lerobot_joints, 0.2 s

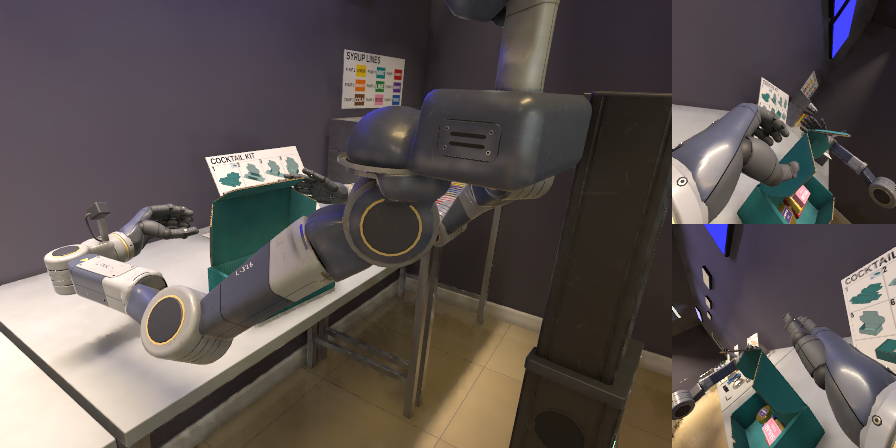R joints 31 56 -27 35 117 -92 -24, 600 -188 1078, -33 93 -16, 87 36 35, 30, tips 56 104 74, 26 143 97, 4 153 102, -18 145 98, -40 123 85. L joints 35 59 -44 36 -47 85 157, 605 173 1082, -33 -94 -12, -88 35 -32, 39, tips 15 -20 124, 21 -74 125, 4 -74 125, -12 -74 122, -27 -76 109. Torso joints 610. Base. Camera -174 609 1368, 62 -72 -31, -75 -66 4
{"right_j1.pos": 31.5, "right_j2.pos": 56.5, "right_j3.pos": -26.7, "right_j4.pos": 34.7, "right_j5.pos": 116.7, "right_j6.pos": -91.5, "right_j7.pos": -23.6, "right_grip.pos": 31, "right_thumb_x.pos": 55.8, "right_thumb_y.pos": 103.6, "right_thumb_z.pos": 74.2, "right_index_x.pos": 26.5, "right_index_y.pos": 143.1, "right_index_z.pos": 97.0, "right_middle_x.pos": 4.1, "right_middle_y.pos": 153.4, "right_middle_z.pos": 102.4, "right_ring_x.pos": -17.9, "right_ring_y.pos": 144.9, "right_ring_z.pos": 97.6, "right_little_x.pos": -40.1, "right_little_y.pos": 122.7, "right_little_z.pos": 85.5, "left_j1.pos": 34.8, "left_j2.pos": 58.7, "left_j3.pos": -44.3, "left_j4.pos": 35.9, "left_j5.pos": -47.5, "left_j6.pos": 85.2, "left_j7.pos": 156.7, "left_grip.pos": 41, "left_thumb_x.pos": 15.0, "left_thumb_y.pos": -19.9, "left_thumb_z.pos": 124.2, "left_index_x.pos": 20.8, "left_index_y.pos": -74.2, "left_index_z.pos": 125.1, "left_middle_x.pos": 4.2, "left_middle_y.pos": -73.6, "left_middle_z.pos": 125.0, "left_ring_x.pos": -12.3, "left_ring_y.pos": -74.4, "left_ring_z.pos": 121.6, "left_little_x.pos": -27.0, "left_little_y.pos": -76.4, "left_little_z.pos": 108.9, "t1.pos": 610.2, "forward.pos": 0.0, "left.pos": 0.0, "turn_left.pos": 0.0}

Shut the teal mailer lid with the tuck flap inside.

{"right_j1.pos": 30.2, "right_j2.pos": 57.7, "right_j3.pos": -26.2, "right_j4.pos": 31.4, "right_j5.pos": 117.6, "right_j6.pos": -92.6, "right_j7.pos": -24.7, "right_grip.pos": 31, "right_thumb_x.pos": 55.8, "right_thumb_y.pos": 103.6, "right_thumb_z.pos": 74.3, "right_index_x.pos": 26.6, "right_index_y.pos": 142.8, "right_index_z.pos": 97.3, "right_middle_x.pos": 4.2, "right_middle_y.pos": 152.7, "right_middle_z.pos": 102.6, "right_ring_x.pos": -17.8, "right_ring_y.pos": 144.5, "right_ring_z.pos": 98.0, "right_little_x.pos": -40.0, "right_little_y.pos": 122.5, "right_little_z.pos": 84.7, "left_j1.pos": 34.8, "left_j2.pos": 58.6, "left_j3.pos": -44.3, "left_j4.pos": 36.1, "left_j5.pos": -47.5, "left_j6.pos": 85.2, "left_j7.pos": 156.8, "left_grip.pos": 41, "left_thumb_x.pos": 15.1, "left_thumb_y.pos": -19.5, "left_thumb_z.pos": 124.2, "left_index_x.pos": 20.8, "left_index_y.pos": -74.2, "left_index_z.pos": 125.1, "left_middle_x.pos": 4.1, "left_middle_y.pos": -73.5, "left_middle_z.pos": 125.0, "left_ring_x.pos": -12.4, "left_ring_y.pos": -75.0, "left_ring_z.pos": 121.6, "left_little_x.pos": -27.1, "left_little_y.pos": -76.2, "left_little_z.pos": 108.9, "t1.pos": 610.2, "forward.pos": 0.1, "left.pos": -0.1, "turn_left.pos": 0.0}
